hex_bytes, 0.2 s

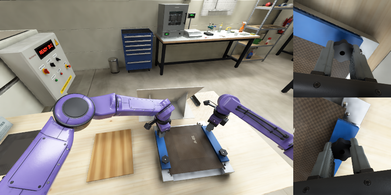R 383 576 371, -1 100 1, 77 0 63, 31. L 79 578 338, 0 100 1, -34 -1 94, 31. Base. Camera 670, 0 67 74, 100 0 0

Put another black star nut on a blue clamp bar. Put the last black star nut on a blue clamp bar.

8087FF7FF800800800FFF800800800800800800FFF800800800
